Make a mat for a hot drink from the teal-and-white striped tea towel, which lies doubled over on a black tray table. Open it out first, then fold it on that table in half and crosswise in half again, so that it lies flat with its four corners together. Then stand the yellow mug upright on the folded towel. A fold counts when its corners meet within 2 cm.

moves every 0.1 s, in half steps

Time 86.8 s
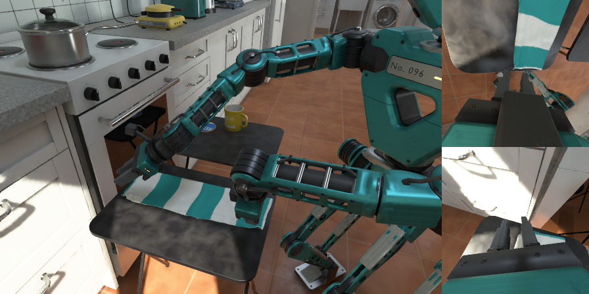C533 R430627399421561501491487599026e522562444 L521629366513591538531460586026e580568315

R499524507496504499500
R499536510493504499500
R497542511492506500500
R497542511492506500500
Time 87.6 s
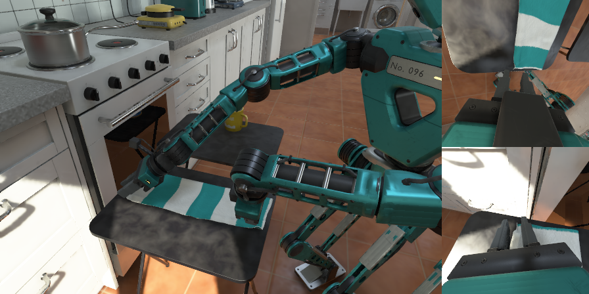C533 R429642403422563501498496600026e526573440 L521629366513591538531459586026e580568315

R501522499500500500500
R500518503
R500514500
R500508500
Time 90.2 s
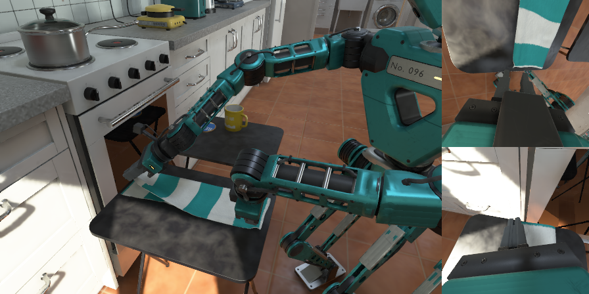C533 R433632410423564504500494600002e522564452 L521629366513591538531459586026e580568315

R517452540504508496500e494454545
R520456542504510496500
R522462548501510496500
R524466552500510494500
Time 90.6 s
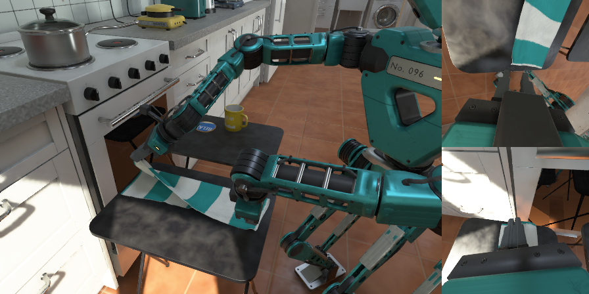C533 R437622420425566510507492599002e522555463 L521629366513591538531459586026e580568315

R522476551497508494500
R520486548497508494500
R520494548497508497500
R517496545497508497500
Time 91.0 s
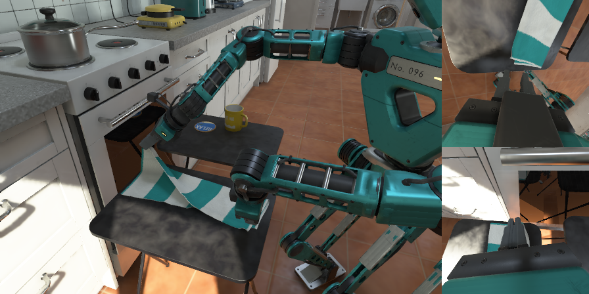C533 R442619431428568513513494599002e524552475 L521629366513591538531459586026e580568315

R513500538497506497500
R510500527497504497500
R506500514
hold
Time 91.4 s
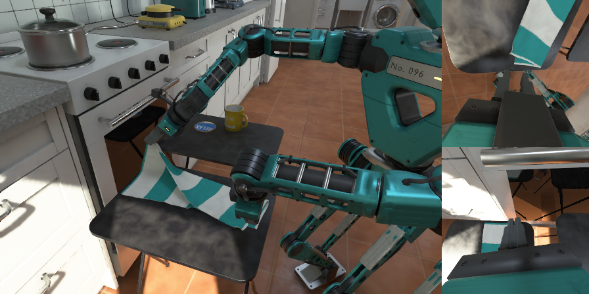C533 R444619436429570514515496599002e526551480 L521629366513591538531459586026e580568315

R500500500
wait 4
L494508506492504503500
L487518513484508507500
L483526520479512510500
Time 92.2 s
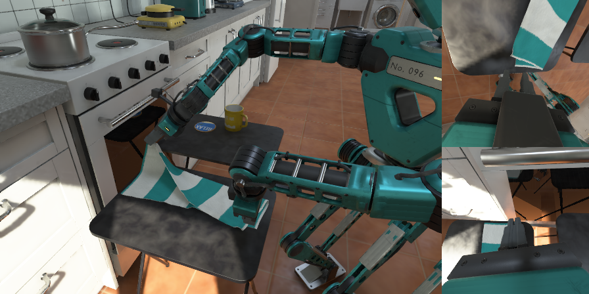C533 R444619436429570514515495599002e526551480 L519631368512594532534465587026e578568318

R500500500 L480532520473514513500
L477532523472514514500
L476532521472514514500
L477530520474514514500
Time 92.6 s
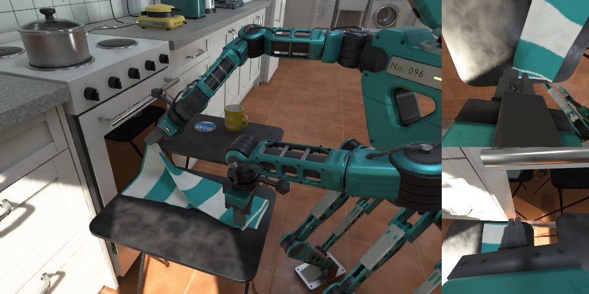C533 R444619436429570514515495599002e526551480 L515637372506599514545485588026e574568330

L482528518479512510500
L489528511487508507500
L494526506493504504500
L499526501
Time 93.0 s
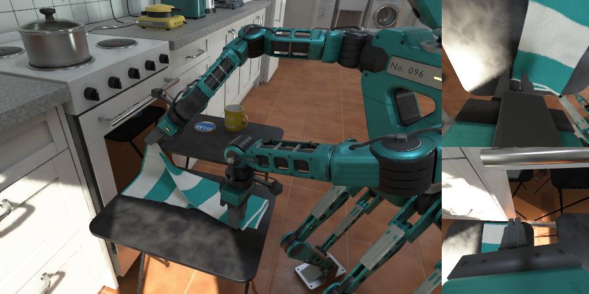C533 R444619436429570514515495599002e526551480 L512644375500600500552500585026e572569338

L499524501
L497520500
L499514501
L501508501
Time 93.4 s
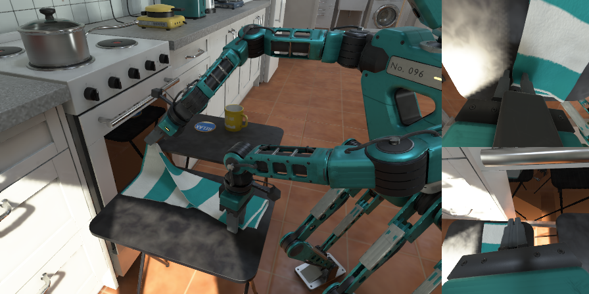C533 R444619436429569514515495599002e526551480 L511648375500600499552501585026e572572340

hold
hold
L500504500500500500474
hold
hold
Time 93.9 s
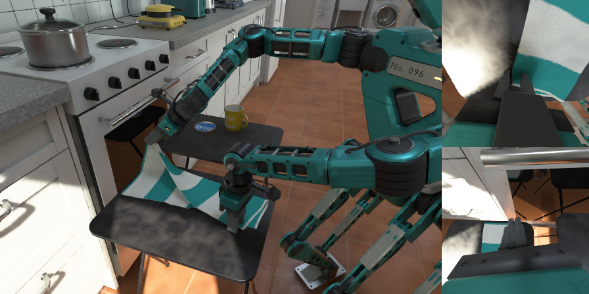C533 R444619436429569514515495599002e526551480 L511648375499600500552501585021e572572340

hold
hold
hold
hold
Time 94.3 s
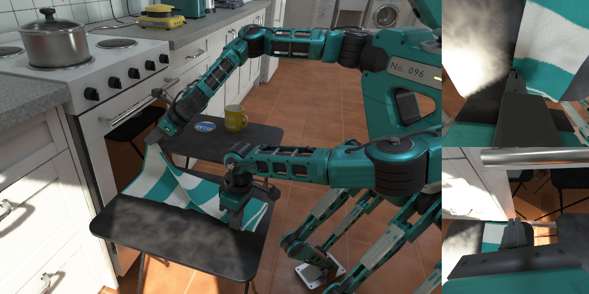C533 R444619436429569514515495599002e526551480 L511648375499600500552501585002e572572340

hold
hold
hold
L503498500
L503490503e497486494
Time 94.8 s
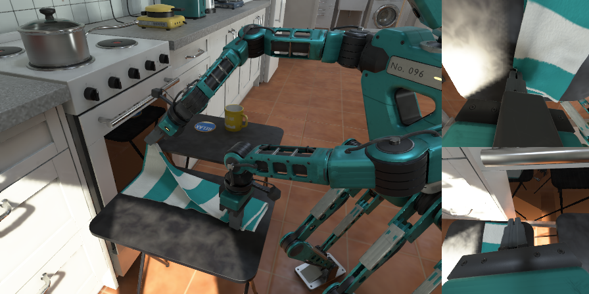C533 R444619436429570514515495599002e526551480 L511648375499600500552501585002e572572340

L504478504
L506468509501498499500
L508464511506498497500
L513460518510496496500
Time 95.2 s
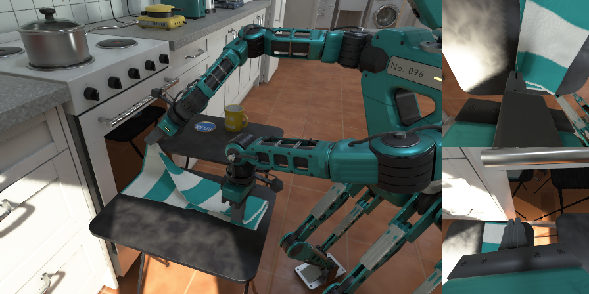C533 R444619436429570514515496599002e526551480 L513642377500600501552499586002e572568337

L517454523514494494500
L520452526518492493500
L517460523516494493500
L513470516511496494500
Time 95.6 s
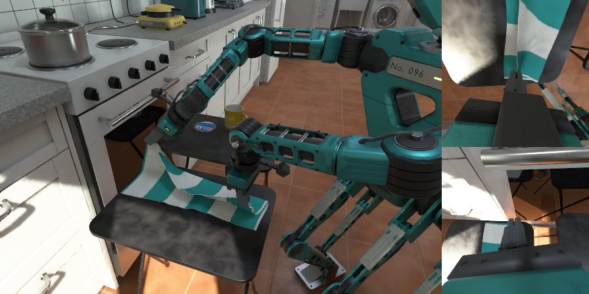C533 R444619436429569514515495599002e526551480 L516633382504599512547488587002e572565332

L507484510507496496500
hold
hold
hold
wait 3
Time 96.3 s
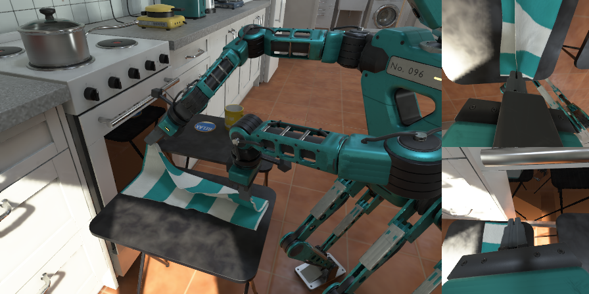C533 R444619436429570514515495599002e526551480 L517630384506599516545483588002e572565331

hold
R499500501504498501500 L508492511504498499500
R494502503508496500500 L518482527508494497500
R492502503511494500500 L527476541513492493500e501492493
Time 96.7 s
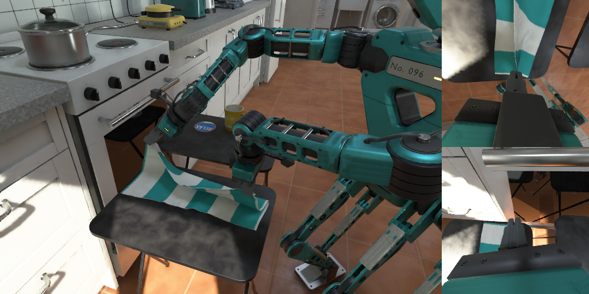C533 R443619436429569515513491599002e525551479 L520628388507598520542479588002e573565330

R492502503513494501500 L531472551516490490500
R489502506514494503500 L534474557518490490500
R487504507516492501500 L534480557521492490500
R487504507517492500500 L531488554523492489500
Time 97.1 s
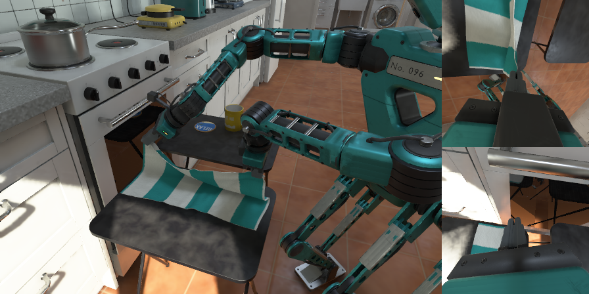C533 R440620437427566519507480598002e525551477 L527622400512593535534463587002e573565329

R486504503520492500500 L527494547524494487500
R486508489521490501500 L517504523527496487500
R486512477521488501500 L503510497528496489500
R486518466521488501500e487506445 L493516476527498490500
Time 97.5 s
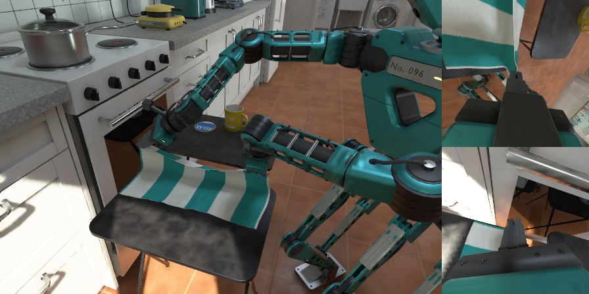C533 R437622434425562523500465594002e523553471 L530624403518583553527444578002e576573327

R485522459521488501500e489514438 L489522463525500492500
R485524453520490500500 L486526458524500493500
R487528456517490500500 L485528456521500493500
R487530459514492500500 L486528460516500493500
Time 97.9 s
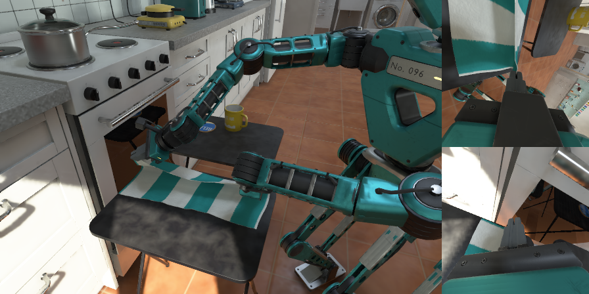C533 R434628424423558526493452587002e521557457 L527629394523571567524430567002e580580325

R487532462514494500500 L486530463513500496500
R489530463511494500500 L487530465511500497500
R490528467508496500500 L489530469508500497500
R490524473504498501500 L490524476506500497500
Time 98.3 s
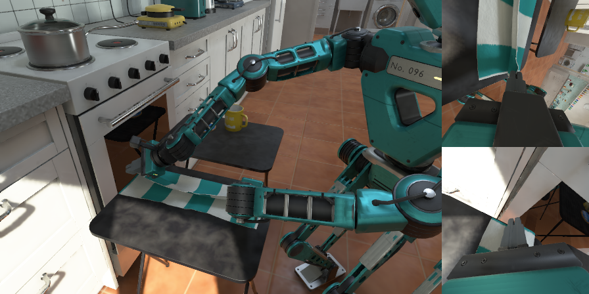C533 R431635417422556528490445583002e523566443 L524636386525565572522424561002e580583328

R493522476501498501500 L493522479
R493518479 L494520480
R493518482 L494520480
R494516486 L493516484
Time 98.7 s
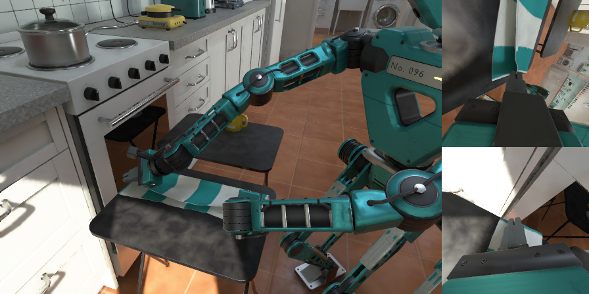C533 R430639412422556527490445583002e527573434 L523640382525564572521423561002e579583331

R497512489 L496510490
L497504494
L499502499
R499500501
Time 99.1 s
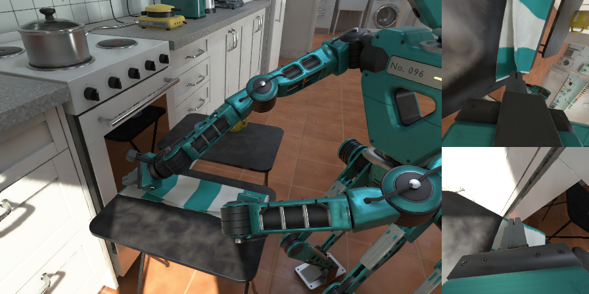C533 R430640411422556527490445583002e529576430 L522641381525565572521424561002e578583334

hold
hold
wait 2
R497502494499496501500 L499502496496500501500
R493504490496490504500 L494504491493500501500
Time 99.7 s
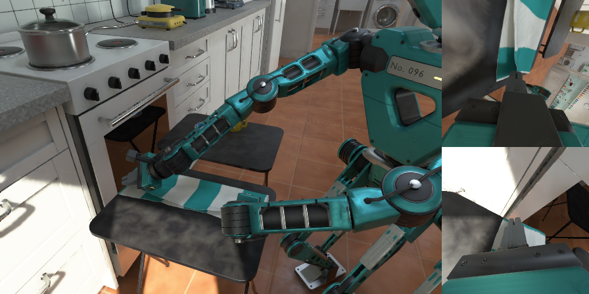C533 R429640411421556526489445583002e529577430 L522641381524566571522425562002e578583333

R490506490493488504500 L493504493492502503500
R492504491494490503500 L494506494493502504500
R497502494497494503500 L497504494496500501500
hold
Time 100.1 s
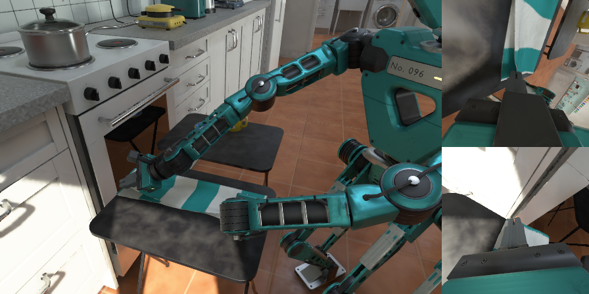C533 R428641409418554518484448584002e528576432 L521642379524570568523428566002e578582334

hold
hold
R500500500500500500524 L500500500500500500524
hold
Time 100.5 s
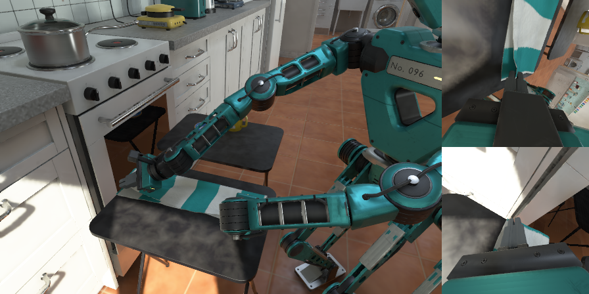C533 R428641409418554518484448584002e528576433 L521642379524570568523428566010e578582334

hold
hold
hold
hold
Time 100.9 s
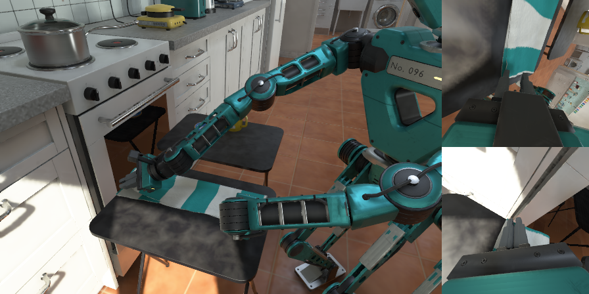C533 R428641409418554518484448584005e528576433 L521642379524570568523428566026e578582334

hold
hold
hold
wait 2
R499500499 L499498499
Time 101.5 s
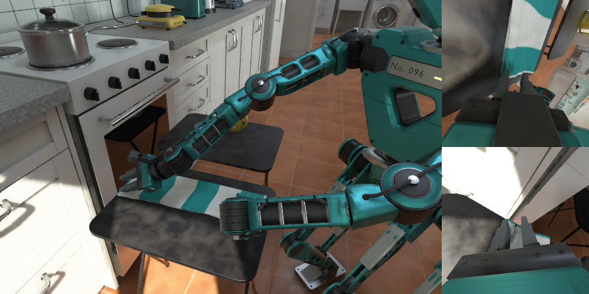C533 R428641409418554518484448584026e528576433 L521642379524570568523428566026e578582334

R499500499497500500500
R500498494494498500500 L497496494499500501500
R499494490493496501500 L496494490494500503500
R497490480487494501500 L493492482487500504500
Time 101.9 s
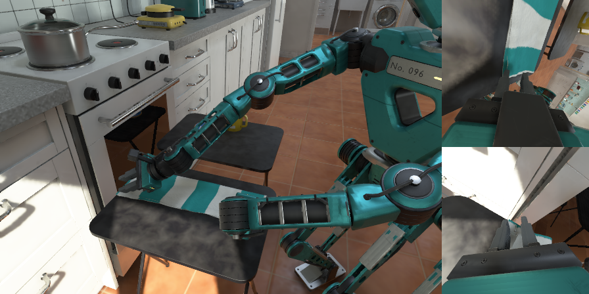C533 R428640408417554515483451586026e528575434 L520641378523571566524430567026e578581333

R496484473479494501500 L490486473482500507500
R502476473475498500500 L492478469476500510500e502472456
R507470476472506497500 L494472469470500510500
R514464480470514493500 L497466475469500511500
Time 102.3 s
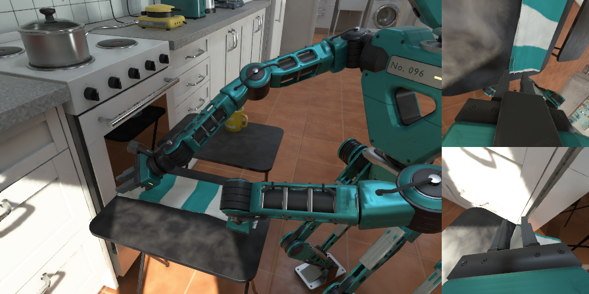C533 R428635402418556504483468593026e525569439 L519637371518584552528445579026e578576324

R520464483470518490500 L499462476469500511500
R526464486472520489500e487462524 L502460473470500510500
R531466489476522484500e490462518 L503462469473500510500
R535468493480524483500e493464516 L504464467475500508500
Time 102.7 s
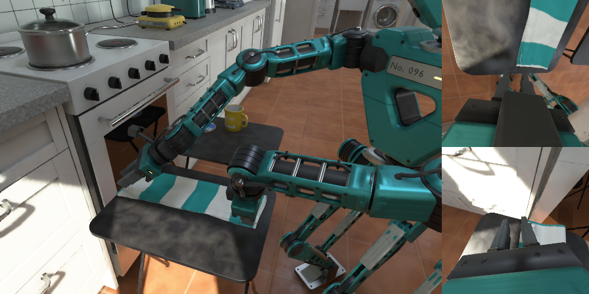C533 R434627399424565504496489599026e522561445 L519628365510594531532467589026e579567316

R540470494483526483500e494470511 L503466469476500507500
R535478496487522484500 L503474475482500507500
R527484496490516487500 L503480480487500504500
R514492500496508493500 L501488487493500501500
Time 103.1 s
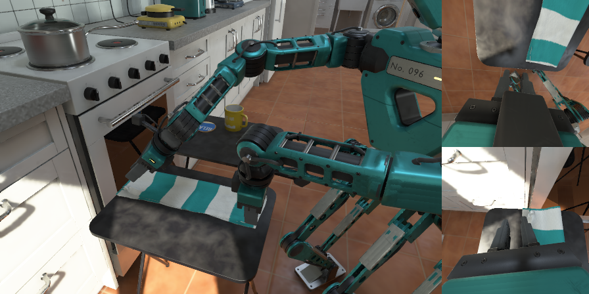C533 R441622398433573508512500599026e521556447 L519622359505598517533482593026e580561313

R504498501
hold
hold
R489512508500496503500 L504516518496500501474
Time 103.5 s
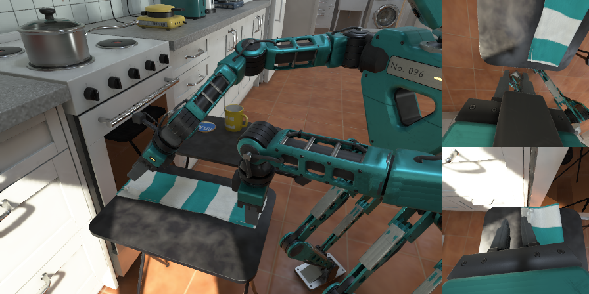C533 R442622398433574508512500599026e521556447 L520622359505599516533484593026e580560313

R476524518500490508500 L508532537490500504500
R467538530499484513500 L511546551486500506500e484510532
R460544534499480516500 L511552557486500506500e480508542
R459548538500478517500 L511554559486500506500e480518551
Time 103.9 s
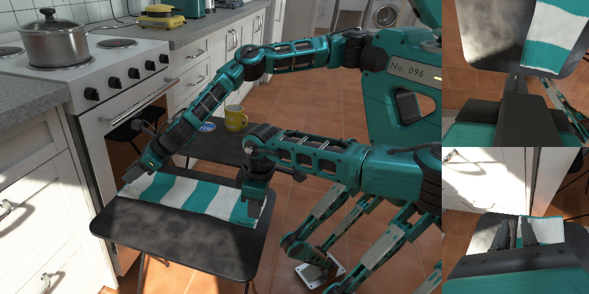C533 R434631405426567499500501600026e521561451 L522633371501600505533495594001e576562319

R459546535501480516500 L513552558486500506500e484520549
R467540527501484513500 L513548552492500503500
R479536518500488508500 L511546542
R490528510 L507538527
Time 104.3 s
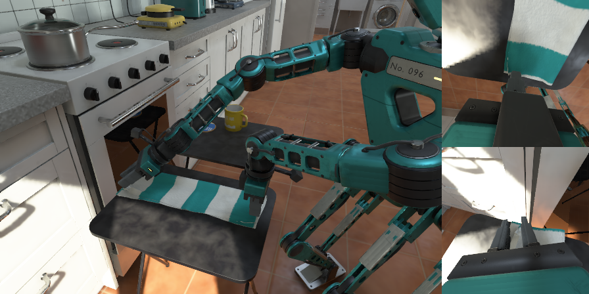C533 R427639410421561491489500599026e523569452 L525643381500600500533500594000e574568330

R496522504500498503500 L501530510
R499520501 L497520492
R499520501 L494512480
R499518501 L492506475
